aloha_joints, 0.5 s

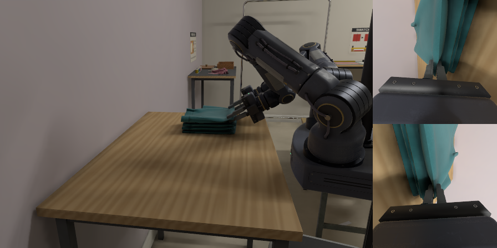R joints 71 56 67 143 -164 49 5, 454 -205 65, 85 20 -48, 47 11 88, 8. L joints -28 66 35 117 -112 96 55, 418 -52 64, 85 21 -48, -47 -11 -88, 8. Torso joints 430. Base. Camera 146 1020 381, 38 -88 -30, -92 -39 -2
[-0.491, 1.154, 0.607, 2.035, -1.955, 1.678, 0.962, 0.07, 1.241, 0.970, 1.168, 2.490, -2.862, 0.855, 0.091, 0.07, 0.430, 0.000, 0.000, 0.000]

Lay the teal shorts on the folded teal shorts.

[-0.521, 1.187, 0.594, 2.034, -1.960, 1.712, 1.001, 0.04, 1.339, 1.141, 1.235, 2.508, -2.869, 0.897, -0.091, 0.06, 0.431, 0.000, 0.000, 0.000]
